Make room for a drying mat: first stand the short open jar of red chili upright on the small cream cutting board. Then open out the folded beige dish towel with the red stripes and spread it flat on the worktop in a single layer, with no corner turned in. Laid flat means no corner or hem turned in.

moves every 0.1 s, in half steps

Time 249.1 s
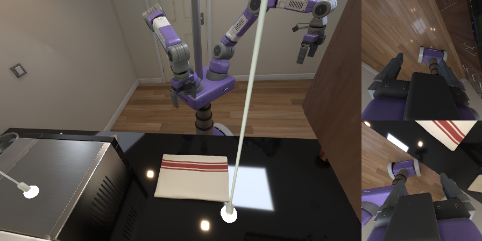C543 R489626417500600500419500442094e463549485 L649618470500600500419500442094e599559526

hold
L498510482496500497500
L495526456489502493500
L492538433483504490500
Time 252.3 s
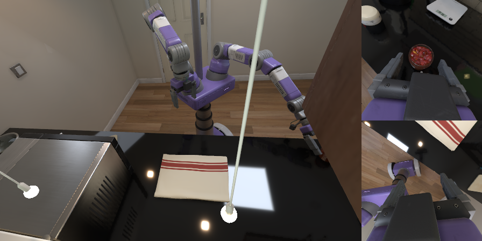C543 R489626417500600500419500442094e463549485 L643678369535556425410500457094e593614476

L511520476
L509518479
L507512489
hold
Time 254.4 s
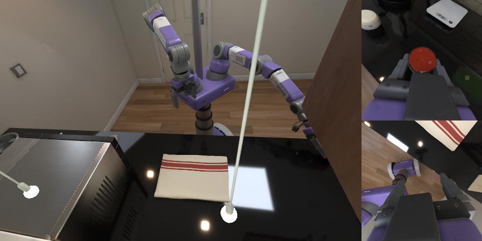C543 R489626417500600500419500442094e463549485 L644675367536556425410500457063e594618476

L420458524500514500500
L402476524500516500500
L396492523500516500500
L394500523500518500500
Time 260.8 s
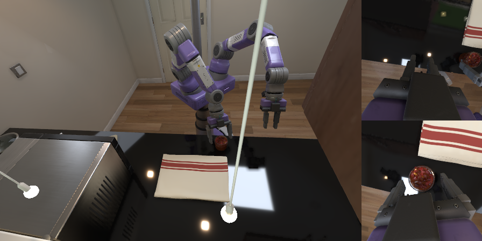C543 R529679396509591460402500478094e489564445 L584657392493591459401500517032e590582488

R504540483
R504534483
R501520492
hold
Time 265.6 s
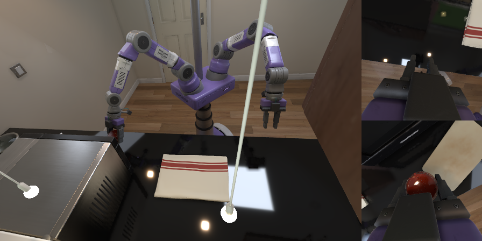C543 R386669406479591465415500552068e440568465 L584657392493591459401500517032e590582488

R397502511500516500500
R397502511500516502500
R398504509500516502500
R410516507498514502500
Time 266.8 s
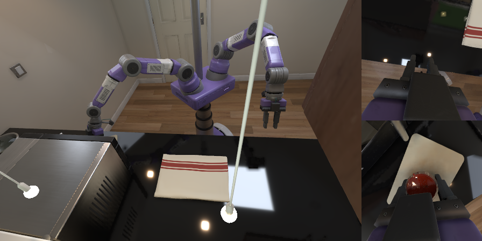C543 R352684409473591469425500566068e423592460 L584657392493591459401500517032e590582488

hold
hold
hold
R500502500500500500524
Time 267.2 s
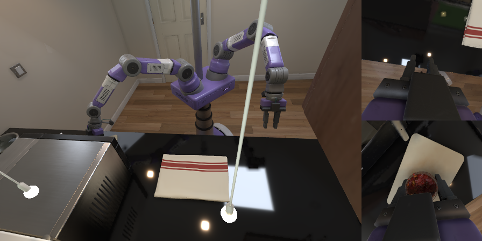C543 R352684409473591469425500566068e423592460 L584657392493591459401500517032e590582488

hold
hold
hold
hold
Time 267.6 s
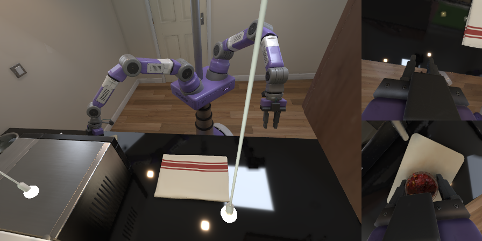C543 R352684409473591469425500566083e423592460 L584657392493591459401500517032e590582488

hold
hold
hold
R507466509e508470515
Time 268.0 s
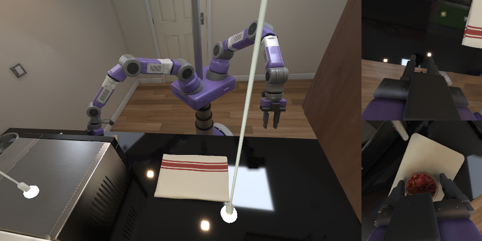C543 R352684409473591469425500566092e423592460 L584657392493591459401500517032e590582488

R518432518
R527412523500498500500
R541414521500496500497
R566436510502488498500
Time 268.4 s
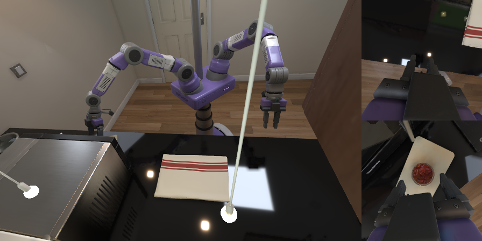C543 R358667413473591469424500565092e430577466 L584657392493591459401500517032e590582488

R591464499504480498500
R604482493502478498500
R611490488502476498492
R609492488504476498500
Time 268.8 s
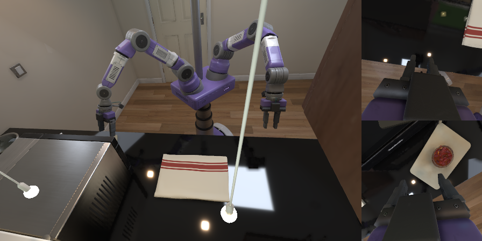C543 R380662412479592466415500552081e441565469 L584657392493591459401500517032e590582488

R609494486504476498496
R607496487502474500500
R609496484502474500496
R609498482502476498500
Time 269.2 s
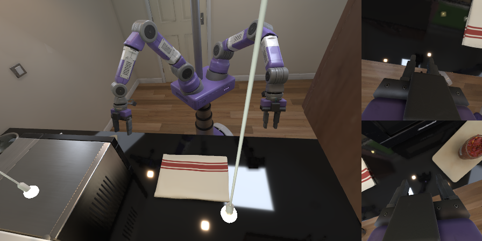C543 R405661409486592465406499535073e451557472 L584657392493591459401500517032e590582488

R607500483502476498496
R606504481504476498500
R608506476504476498496
R605508473502476500500
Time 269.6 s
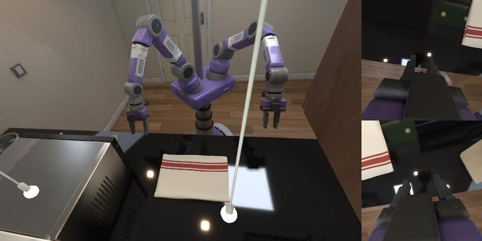C543 R428661404493593465401500517065e457554473 L584657392493591459401500517032e590582488

R605510473502476500496
R603514471502476500500
R605518469502476500496
R603520467502476500500
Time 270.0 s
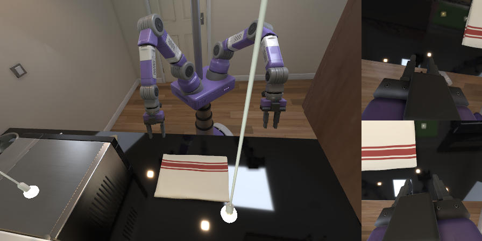C543 R452664398500594465400499498057e458555469 L584657392493591459401500517032e590581488

R600520465502478500495
R600522465502478498500
R600522465500478500496e500526452
R600522463500478500500e506530449
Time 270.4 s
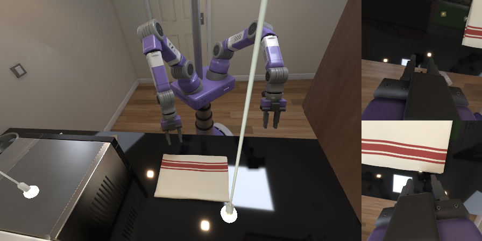C543 R474669390505594467402499481048e458559460 L584657392493591459401500517032e590581488

R600522463502476500496e513532444
R600522465502476500500
R598522466500478500495
R598524466500478500500
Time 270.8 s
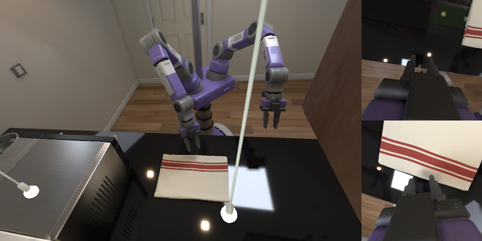C543 R496674382511595470407499464039e463567447 L584657392493591459401500517032e590582488

R600524465502478500496
R600522463502478500500
R596520466500478500497
R585518471500480500500
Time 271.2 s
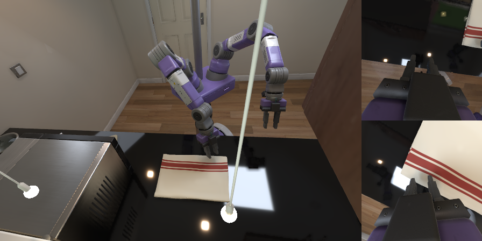C543 R518679375516595473414500449032e471577435 L584657392493591459401500517032e590582488

R569514475500484500500
R538508485500490500500
R512504497
hold
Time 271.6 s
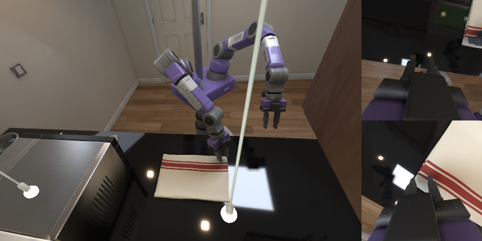C543 R528681371517595475419500442032e475582430 L584657392493591459401500517032e590582488

hold
hold
hold
hold
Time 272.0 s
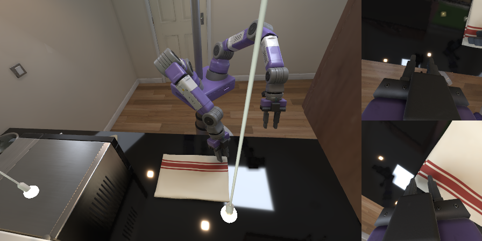C543 R528681371518595475419500442032e475582430 L584657392493591459401500517032e590582488

R498500500
hold
hold
hold
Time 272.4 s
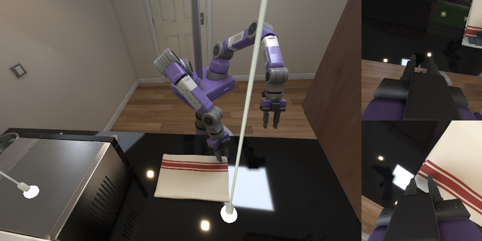C543 R527681371518595475419500442032e475582430 L584657392493591459401500517032e590582488

R505518493e499518488
R511536489
R507534491
R503520496
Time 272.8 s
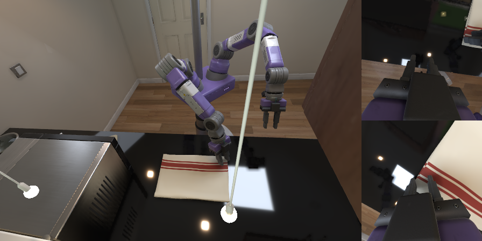C543 R529687370518595475419500442032e476586427 L584657392493591459401500517032e590581488

R500510500
R500508500
hold
hold
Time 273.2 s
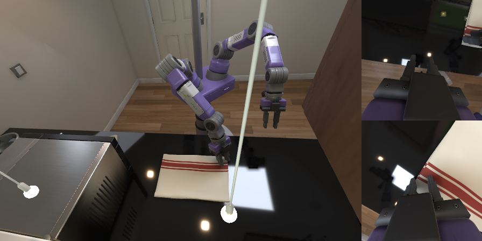C543 R529687369518595475419500442032e476587427 L584657392493591459401500517032e590581488

R500504500
R500500500500500500497
hold
hold
